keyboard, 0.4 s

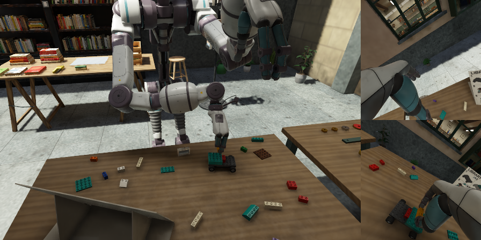R 176 613 777, 0 100 1, -2 1 -100, 12, tips 22 36 153, 24 81 155, 8 56 78. L 177 151 521, 0 100 0, -27 0 96, 119, tips 21 14 152, 30 -130 154, 6 -130 154. Base. Camera 723, 0 52 86, 100 1 0

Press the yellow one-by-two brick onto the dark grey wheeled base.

R> d31 f15 s6 e2 x12 thumb 0 -2 1 index 0 1 0
